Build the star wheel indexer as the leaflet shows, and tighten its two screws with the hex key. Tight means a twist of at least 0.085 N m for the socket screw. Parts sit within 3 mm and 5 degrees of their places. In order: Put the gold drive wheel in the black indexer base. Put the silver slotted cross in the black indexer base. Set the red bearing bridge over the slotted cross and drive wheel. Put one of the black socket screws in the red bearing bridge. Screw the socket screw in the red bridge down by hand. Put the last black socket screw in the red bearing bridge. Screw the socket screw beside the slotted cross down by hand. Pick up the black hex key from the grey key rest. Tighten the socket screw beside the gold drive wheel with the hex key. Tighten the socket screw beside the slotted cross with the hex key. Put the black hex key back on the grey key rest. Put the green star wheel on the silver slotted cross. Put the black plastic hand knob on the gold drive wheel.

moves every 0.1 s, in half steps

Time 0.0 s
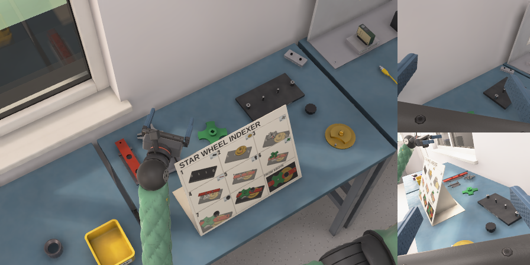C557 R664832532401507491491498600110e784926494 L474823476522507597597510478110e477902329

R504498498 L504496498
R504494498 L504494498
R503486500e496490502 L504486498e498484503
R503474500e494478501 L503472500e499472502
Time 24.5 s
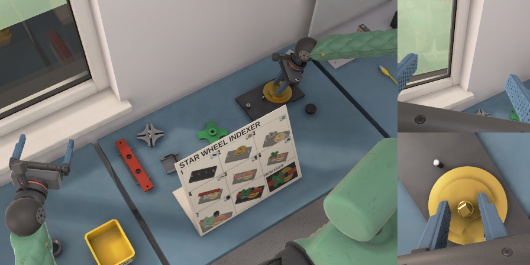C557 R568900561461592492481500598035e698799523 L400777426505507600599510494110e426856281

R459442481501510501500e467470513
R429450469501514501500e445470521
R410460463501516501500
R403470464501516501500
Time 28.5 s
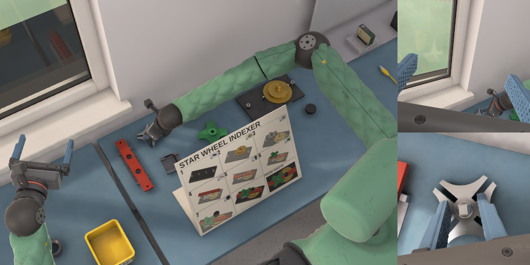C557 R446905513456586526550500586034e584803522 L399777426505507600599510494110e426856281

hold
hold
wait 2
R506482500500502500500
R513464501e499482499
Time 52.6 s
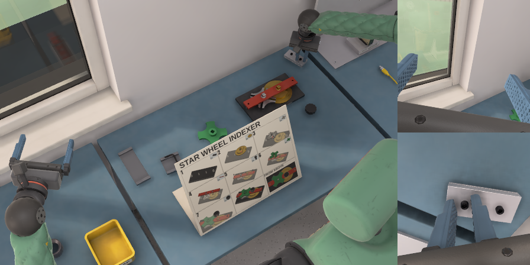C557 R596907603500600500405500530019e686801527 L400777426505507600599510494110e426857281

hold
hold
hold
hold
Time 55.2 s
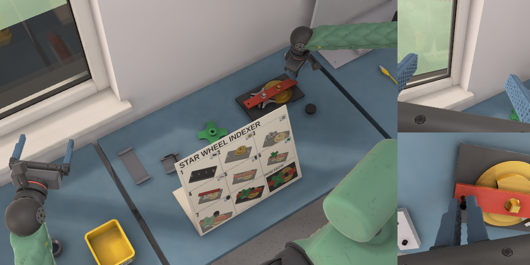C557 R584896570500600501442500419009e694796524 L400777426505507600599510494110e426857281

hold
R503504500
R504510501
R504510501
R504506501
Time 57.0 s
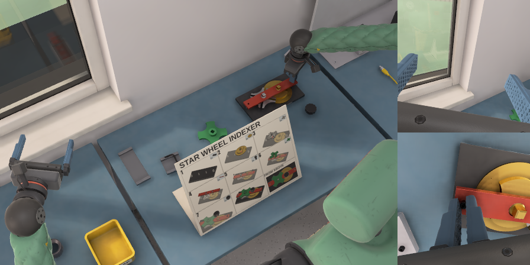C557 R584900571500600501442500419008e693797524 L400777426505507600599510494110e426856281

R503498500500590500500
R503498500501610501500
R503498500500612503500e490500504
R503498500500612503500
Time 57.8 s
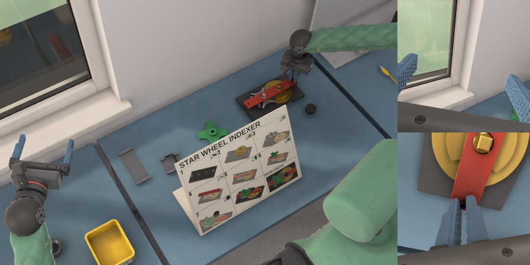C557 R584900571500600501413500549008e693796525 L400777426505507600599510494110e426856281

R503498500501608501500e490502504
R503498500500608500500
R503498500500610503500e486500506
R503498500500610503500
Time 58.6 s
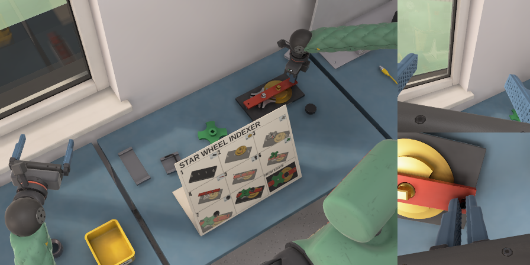C557 R584900571500600501554500584008e693796525 L400777426505507600599510494110e426856281

R503498500501610501500e490502504
R503498500499610501500
R503498500499610501500e486498506
R503498500501608501500
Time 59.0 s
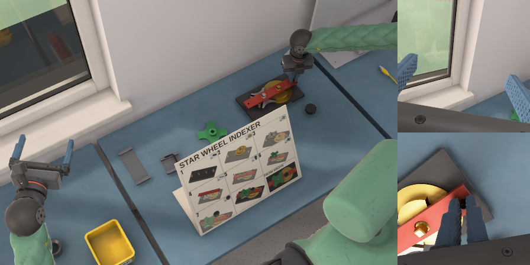C557 R584900571500600500599500517008e693796525 L400777426505507600599510494110e426856281

R503498500501608501500
R503498500500608500500e486498506
R503498500499608501500
R503498500500612503500
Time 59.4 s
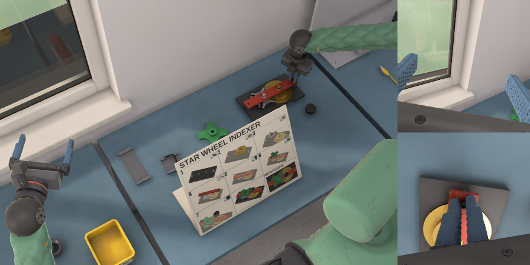C557 R584900571500600501574501433008e692795525 L400777426505507600599510494110e426856281

R503498500500610500500e486498506
R503498500500608500500
R503498500501602501512
R503498500500564503500
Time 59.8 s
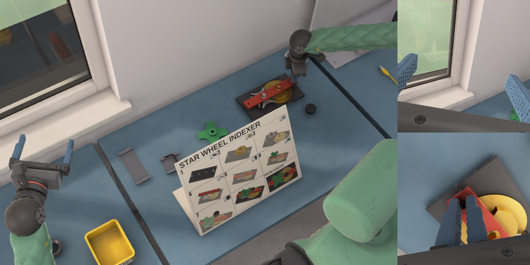C557 R584900571500600501503501400008e692795525 L399777426505507600599510494110e426857281

R503498500499522501500
hold
hold
hold
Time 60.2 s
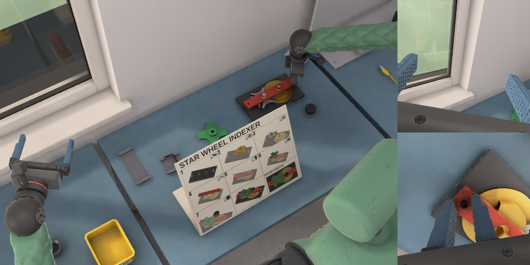C557 R584900571500600501493501400020e692795525 L400777426505507600599510494110e426857281

R503496497501454499500e486498506
R504496499501408499500
R503498500500390500500e490504504
R504500499500390500500
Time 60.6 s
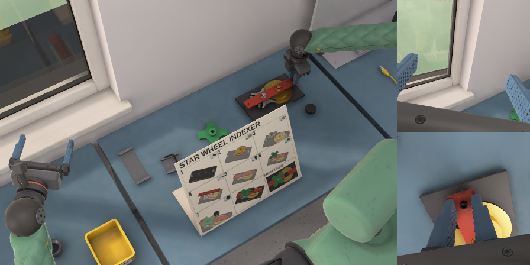C557 R584900571500600501545501411020e693795525 L399777426505507600599510494110e426857281

R501498499501390499500e490504504
R501498499501388499500
R501496499500388500500e486500506
R504498499500388500500
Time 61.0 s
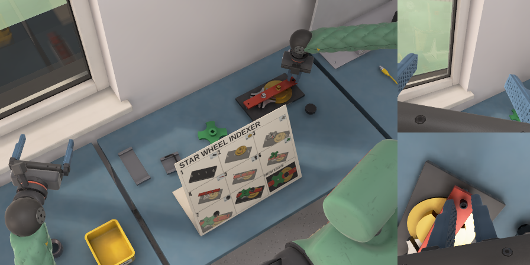C557 R584900571499600501599501483020e693795525 L399777426505507600599510494110e426857281

R503498500501390499500
R504498499501390499500e489508506
R503498500500390500500
R503498500500390500500e486500506
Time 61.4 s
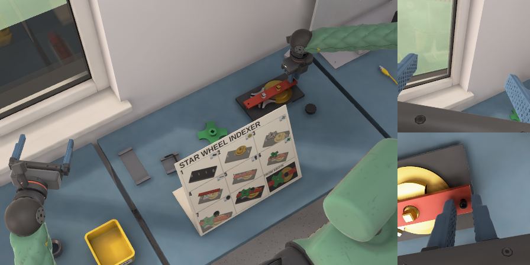C557 R584900571500600501585500552020e693796525 L399777426505507600599510494110e426856281

R503500497501388499500
R501496499501390499500
R503496500500390500500e490506504
R503498500500390500500
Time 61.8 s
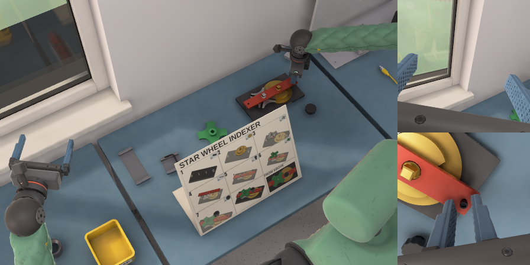C557 R585900571499600501509499600020e693796524 L399777426505507600599510494110e426857281

R501498499501386499500e484506507
R501498499501388499500
R503498500500392500500e486500506
R504500499499390499500
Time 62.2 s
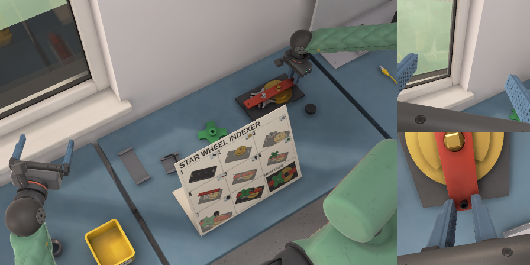C557 R585900571499600501433499574020e693796524 L400777426505507600599510494110e426857281

R501496499501388499500
R501496499501388499500e489506506
R504498499499390499500
R503498500499388499500e486500506
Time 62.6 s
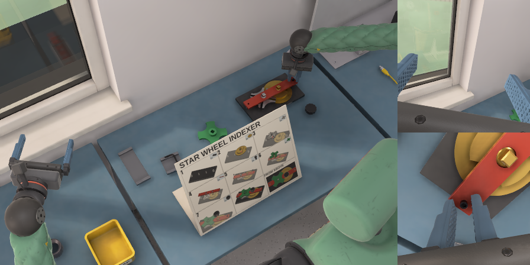C557 R584900571500600501400500510020e693797524 L399777426505507600599510494110e426856281

R503500500500390500500
R501496499501388499500
R504498499501390499500e490500504
R503498500500396500500
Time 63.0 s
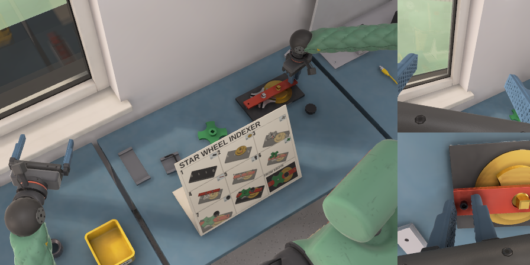C557 R585900571500600501432501427020e693797524 L399777426505507600599510494110e426857281

R503498500500434500500
hold
R501498499
R501498499500500500480
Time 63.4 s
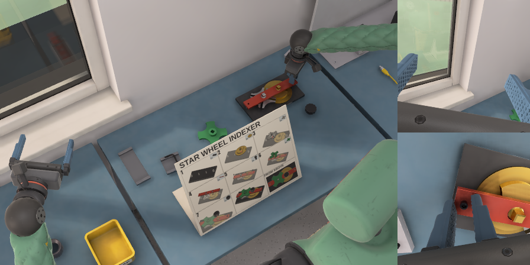C557 R584900571500600501447501415020e693797524 L400777426505507600599510494110e426857281

hold
hold
hold
hold
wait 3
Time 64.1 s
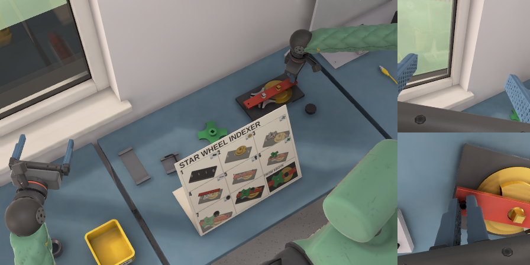C557 R584900571500600501448501415009e693797524 L400777426505507600599510494110e426857281

R503496500500546500500
R503496500500592500500e486498506
R503496500500612503500
R503496500500608503500
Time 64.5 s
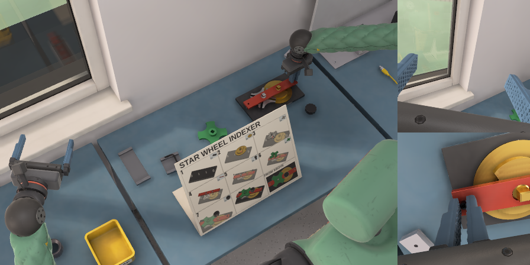C557 R584900571500600501411500455009e693797524 L399777426505507600599510494110e426857281

R503496500501610501500e486498506
R503496500500610500500
R503498500500610503500
R503498500500612503500e490500504
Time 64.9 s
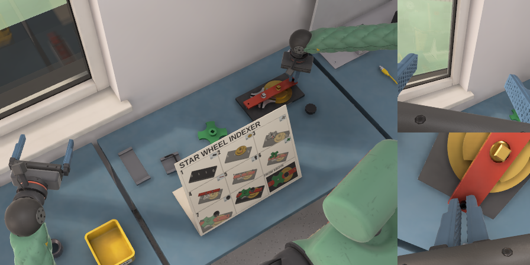C557 R584900571500600501406500533009e693797524 L399777426505507600599510494110e426857281

R504498499500612503500
R503498500500612500500
R504496499500610500500e486500506
R503498500500610503500
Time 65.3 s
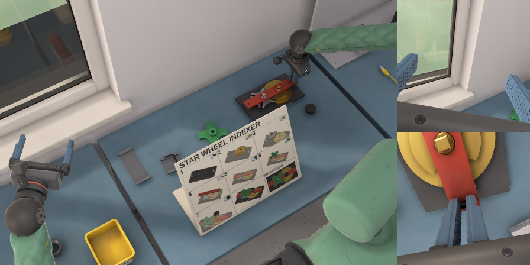C557 R584900571500600501461499592009e693796525 L399777426505507600599510494110e426857281

R504498499500612503500
R504498499500610500500e486500506
R504498499500610500500
R504498499500610500500
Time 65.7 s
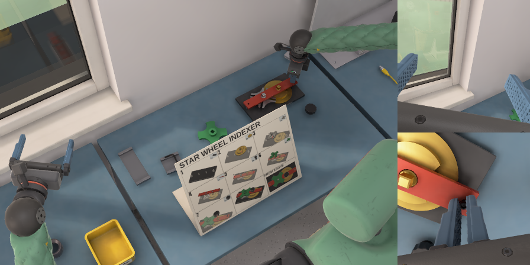C557 R584900571500600501542499591009e693796525 L400777426505507600599510494110e426857281

R504498499499610501500e490502504
R504498499499612501500
R504498499500612500500e486498506
R504498499500610500500
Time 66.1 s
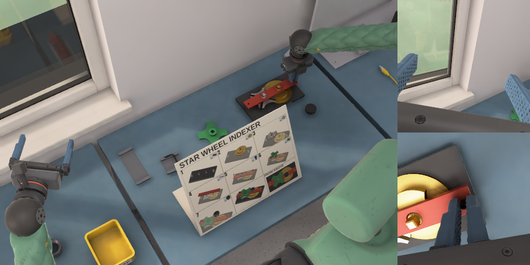C557 R584900571500600501595500531009e693796525 L400777426505507600599510494110e426857281

R503498497499612501500e486500506
R503496497500610503500
R503496497500608500500
R504498499499610501500e486500506
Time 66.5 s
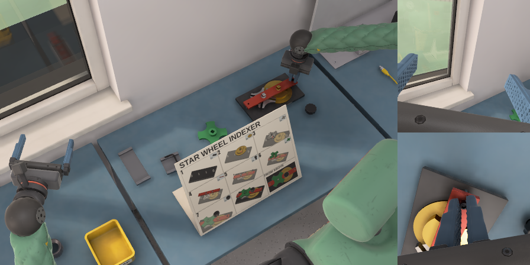C557 R584900571500600501587501451009e693796525 L400777426505507600599510494110e426857281

R503498497499612501500
R503498497499612501500
R503498497499610501500e486500506
R504496499499604501511
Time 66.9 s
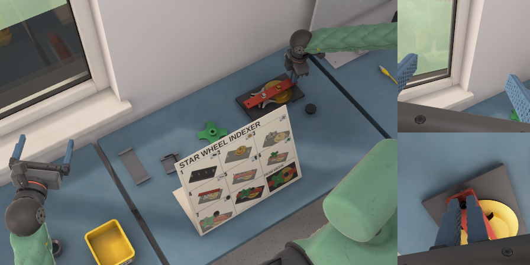C557 R584900571500600501522501402009e693795525 L400777426505507600599510494110e426857281

R501496499500564500500
R501496499500524500500
hold
hold
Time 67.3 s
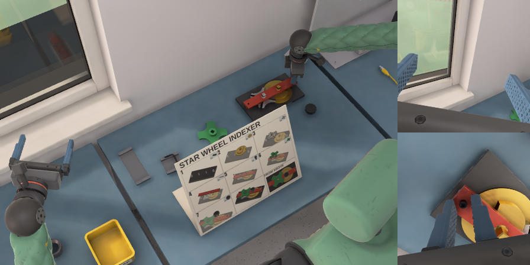C557 R584900571500600501493501400020e692795525 L400777426505507600599510494110e426857281

hold
hold
R504498499500454500500
R504498499500408500500e490504504
R504498499500388500500
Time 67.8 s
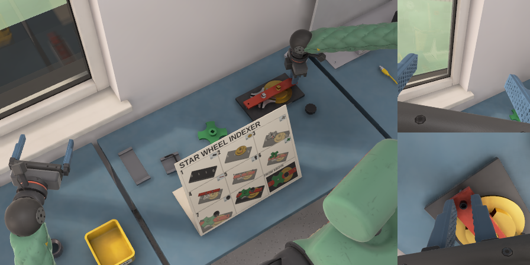C557 R585900571500600501526501403020e693795525 L400777426505507600599510494110e426857281

R503498500501388499500
R503498500501388499500e486502506
R503498500501388499500
R501498499500390500500
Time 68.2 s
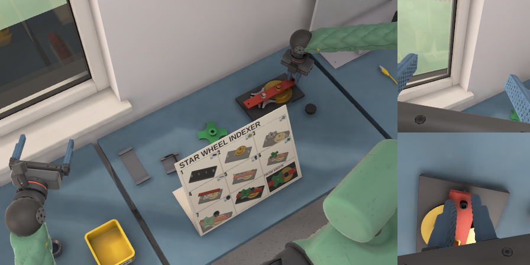C557 R585900571500600501583501445020e693795525 L400777426505507600599510494110e426857281

R504498499500388500500e490502504
R503498500501388499500
R501496499501388499500
R501498499500388500500e489508506
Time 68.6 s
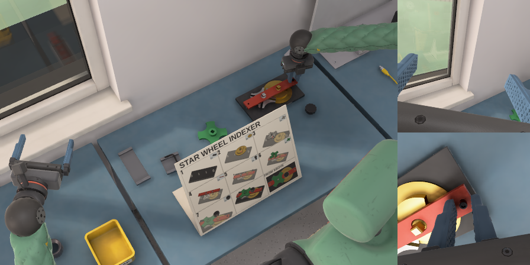C557 R585900571500600501597500524020e693796525 L400777426505507600599510494110e426857281

R503498500500388500500
R503498500501390499500
R504500499501390499500e486504506
R501498499500390500500
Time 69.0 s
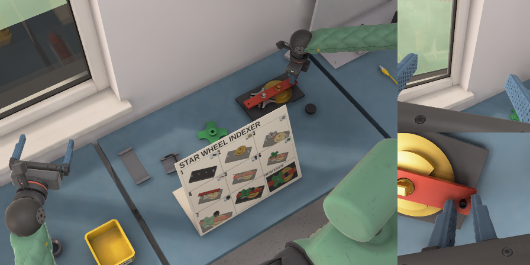C557 R585900571500600501547499588020e693796525 L400777426505507600599510494110e426857281

R501496499500390500500
R503496500501388499500e486500506
R504498499501392499500
R501498499499388499500
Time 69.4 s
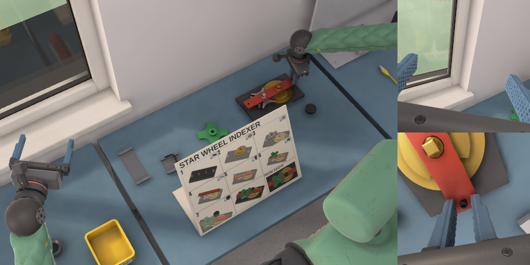C557 R585900571500600501459499591020e693796524 L400777426505507600599510494110e426857281

R503498500499388499500e484506507
R503498500500392500500
R503498500501388499500
R504500499501388499500e490504504
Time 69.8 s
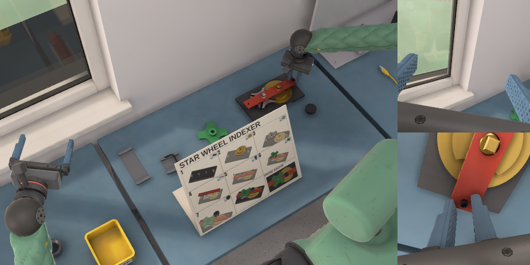C557 R585900571500600501405500531020e693797524 L399777426505507600599510494110e426857281

R501498499500388500500
R501496499500390500500e486500506
R504498499501388499500
R503498500501388499500
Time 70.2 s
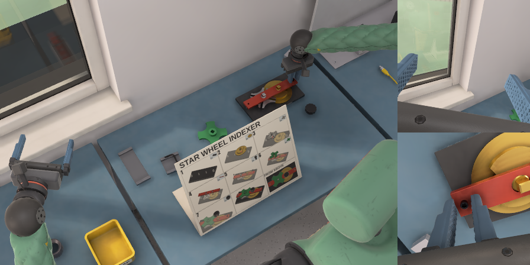C557 R585900571499600501409500460020e693797524 L400777426505507600599510494110e426857281

R503498500500398497500e484506507
R501498499499436499500
R501498499
hold
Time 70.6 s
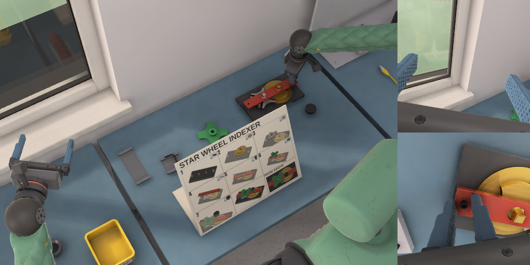C557 R585900571500600500448500415020e693797525 L399777426505507600599510494110e426857281

R503496500501500501480
hold
hold
R503498500
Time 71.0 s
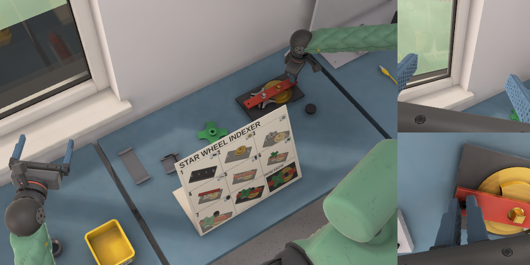C557 R585900571499600501448501415008e694797524 L400777426505507600599510494110e426857281

hold
hold
R503498500500546500500
R503498500500592500500e486498506
R503498500499610501500
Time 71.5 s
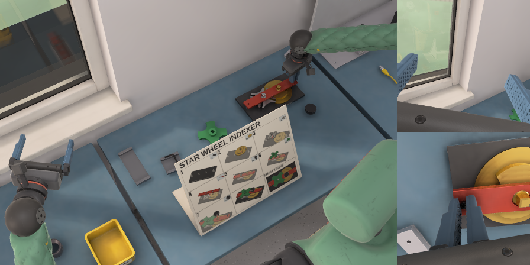C557 R584900571500600501417501444008e693797524 L400777426505507600599510494110e426857281

R503498500500612503500
R503498500501612501500e490500504
R504498501501612501500
R503498500499610501500e486498506
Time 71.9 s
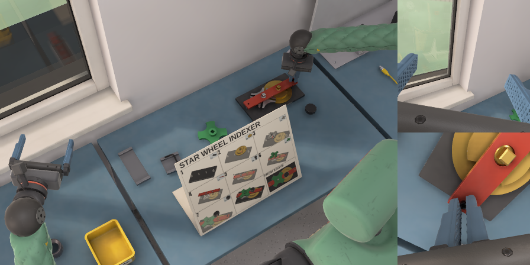C557 R584900571500600501403500524008e693797525 L399777426505507600599510494110e426856281

R504498501500610503500
R504498501501612501500
R506498500500610500500e490500504
R506498500500612500500
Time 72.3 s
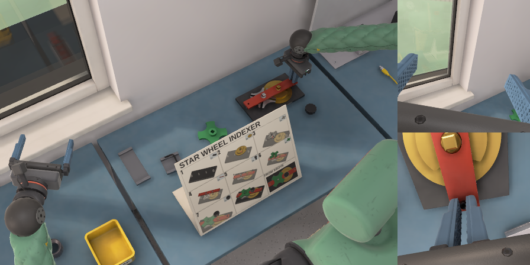C557 R584900571500600501452499588008e693797525 L399777426505507600599510494110e426856281

R504498499500610500500
R504498499501610501500e486498506
R504498499501612501500
R504498499499612501500
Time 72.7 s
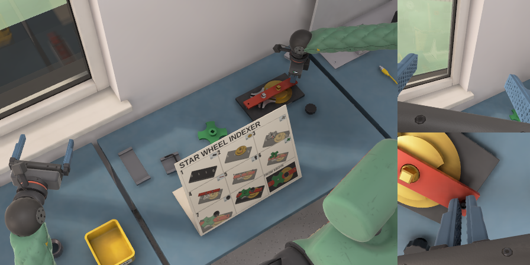C557 R584900571500600501532499595008e693796525 L400777426505507600599510494110e426856281

R506498500499610501500e490504504
R504498499500612500500
R504498499500610500500e486498506
R504498499500608500500
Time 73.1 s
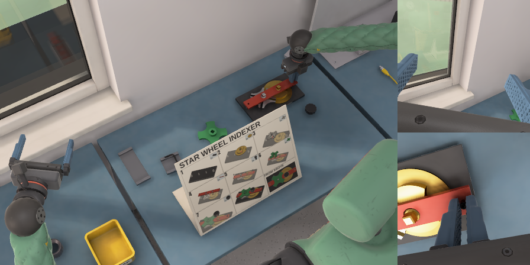C557 R584900571500600501592500540008e693796525 L400777426505507600599510494110e426857281

R504498499499610501500
R504498499499612501500e490502504
R504498499500610500500
R504498499500612500500e486498506
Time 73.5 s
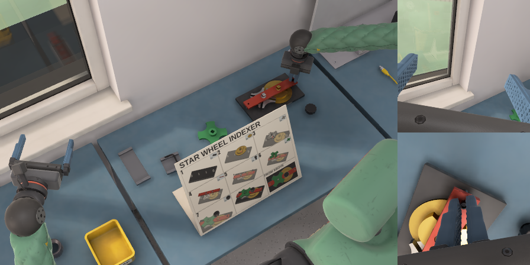C557 R584900571500600501591501459008e693796525 L400777426505507600599510494110e426857281

R504498499499610501500
R504498499499610501500e486500506
R504498499500612500500
R504498499500612500500
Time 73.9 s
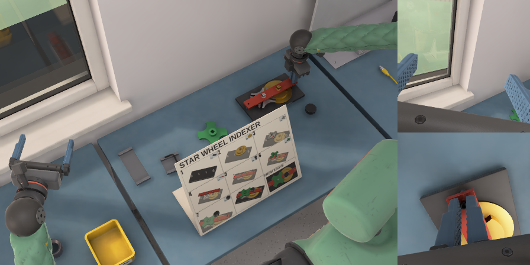C557 R585900571500600501541501409008e692795525 L400777426505507600599510494110e426857281

R504498499499602501512e486498506
R503498500500564500500
R503498500500526500500
hold
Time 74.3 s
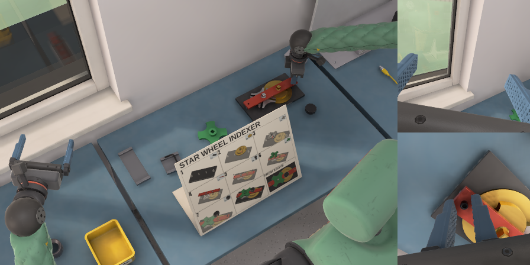C557 R585900571500600501493501400020e692795525 L400777426505507600599510494110e426857281

hold
hold
R503498497500452500500
R503498497500406500500
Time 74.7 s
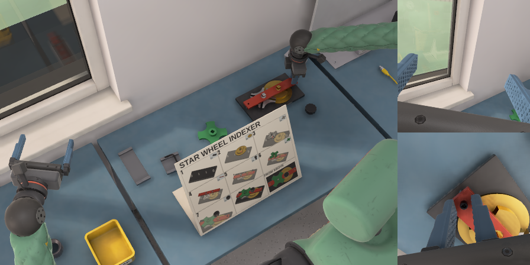C557 R585900571500600501516501401020e692795525 L399777426505507600599510494110e426857281

R503498500501392499500e490504504
R503498500501390499500
R501498499500388500500
R503498500500388500500e490502504
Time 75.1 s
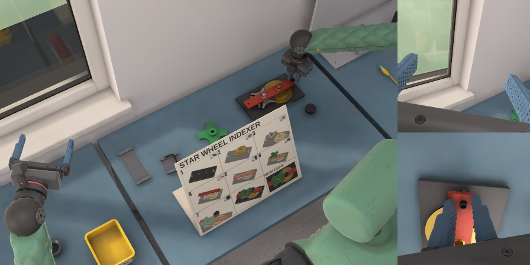C557 R585901571500600501583501445020e693796525 L399777426505507600599510494110e426857281

R503498500501388499500
R501496499501388499500
R503498497500390500500e490504504
R503498500500390500500
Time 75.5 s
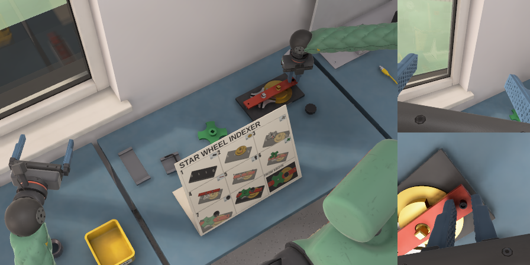C557 R585900571500600501597500523020e693796525 L400777426505507600599510494110e426857281

R503498500501388499500
R504498499501388499500e490502504
R501498499500388500500
R501498499500390500500
